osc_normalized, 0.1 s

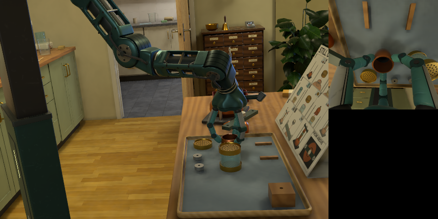R 379 -372 52, 0 0 -100, -90 -44 0, 46, tips 0 -32 152, 26 15 152, -28 16 152. Base. Camera -284 -1184 484, 46 83 -30, 86 -50 -9

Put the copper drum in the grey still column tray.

[0.006, -0.007, -0.010, 0.000, 0.000, 0.000, 0.57, 0.000, 0.000, 0.000, 0.000, 0.000, 0.000, 0.000, 0.000, 0.000, 0.000, 0.000, 0.000]
